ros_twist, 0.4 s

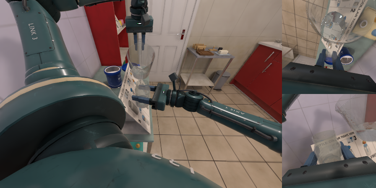R 271 305 272, -50 86 -9, 87 50 1, 64. L 405 458 395, 12 14 -98, -80 60 -1, 22. Base. Head 50 42. Camera 83 64 538, 48 57 -67, 77 -64 0

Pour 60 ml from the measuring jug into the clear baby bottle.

right_twist: {linear: {x: 0.000, y: 0.000, z: 0.000}, angular: {x: 0.00, y: 0.00, z: 0.00}}
right_gripper: {position: 0.054}
left_twist: {linear: {x: 0.034, y: 0.060, z: -0.094}, angular: {x: -0.60, y: 0.42, z: 0.13}}
left_gripper: {position: 0.000}
cmd_vel: {linear: {x: 0.000, y: 0.000}, angular: {z: 0.000}}
head: {pan: 0.00, tilt: 0.00}
